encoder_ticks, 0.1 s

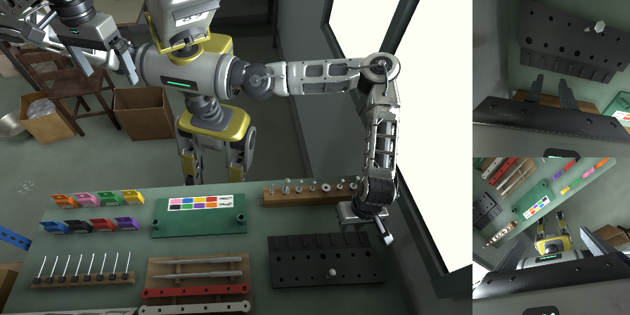R joints 137 20 -77 88 -41 115 -94, 274 -51 544, 0 0 -100, 0 -100 0, 110. L joints 44 106 -67 99 99 -67 16, 272 559 136, 0 0 -100, 37 -93 0, 31. Torso joints 451. Base. Camera 634 390 881, -54 -24 -81, -33 94 -6
3611,2273,1176,3051,1576,3355,974,110,2549,3254,1283,3179,3171,1286,2231,31,451,0,0,2048

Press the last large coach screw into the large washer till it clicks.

3611,2273,1176,3051,1576,3355,974,110,2548,3172,1336,3135,3128,1237,2270,31,451,0,0,2048
